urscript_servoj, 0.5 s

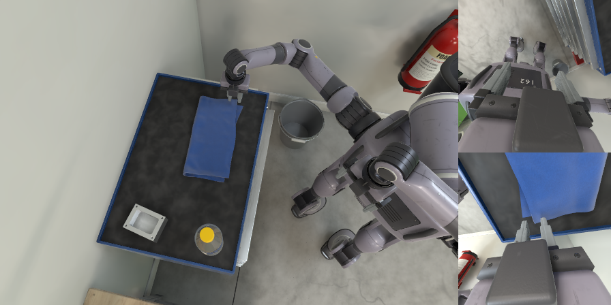R joints -44 82 69 98 87 -116 -45, 298 -566 63, -1 0 -100, 72 -70 -1, 26. L joints 152 -3 -98 71 -28 100 -105, 274 -55 293, 0 0 -100, 0 -100 0, 94. Torso joints 354. Camera 655 -55 1070, -20 -31 -93, -84 54 0
servoj([-0.7755, 1.4298, 1.2036, 1.7141, 1.5227, -2.0160, -0.7856]) # right
rq_move(186) # right
servoj([2.6461, -0.0593, -1.7156, 1.2318, -0.4896, 1.7500, -1.8293]) # left
rq_move(0) # left
set_torso([0.354])

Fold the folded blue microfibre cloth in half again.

servoj([-0.7987, 1.3340, 1.1405, 1.7221, 1.4454, -1.9283, -0.8654]) # right
